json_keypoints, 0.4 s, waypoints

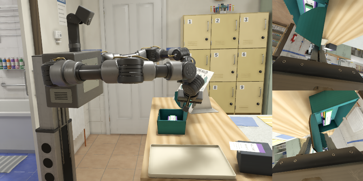R 651 -30 150, -12 76 -64, -99 -8 9, 45. L 644 117 193, -1 -77 -64, 99 7 -10, 2. Base. Camera 664 -1234 472, -22 96 -20, 98 22 -3
{"right": {"points": [665.3, -120.8, 227.1, 683.3, -27.5, 147.0, 619.2, -32.4, 153.0]}, "left": {"points": [645.1, 209.0, 270.1, 655.5, 117.6, 192.1, 633.3, 116.0, 194.3]}, "base": [0.0, 0.0, 0.000]}

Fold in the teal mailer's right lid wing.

{"right": {"points": [676.8, -182.2, 275.7, 694.8, -89.0, 195.6, 630.7, -93.8, 201.6]}, "left": {"points": [645.1, 209.1, 270.2, 654.0, 117.5, 192.6, 634.2, 116.1, 194.5]}}
